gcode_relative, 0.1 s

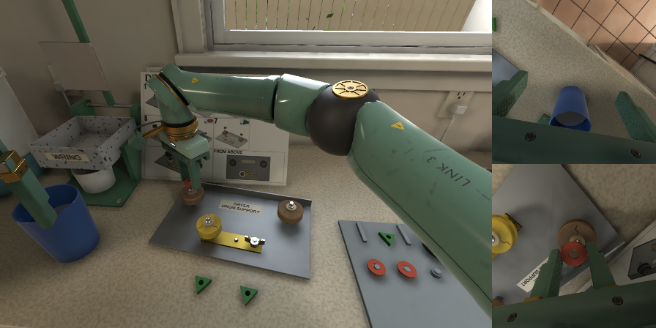R 600 -30 990, 0 0 -100, 88 48 0, 31. L 417 202 1125, 0 0 -100, 0 100 0, 110. Base. Head -18 36. Camera 173 -26 1331, 77 -25 -59, -31 -95 0

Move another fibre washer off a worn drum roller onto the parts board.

T1 G91 G1 X-9.6 Y-8.6 Z3.6 A0.0 B0.0 C0.0 S0.0
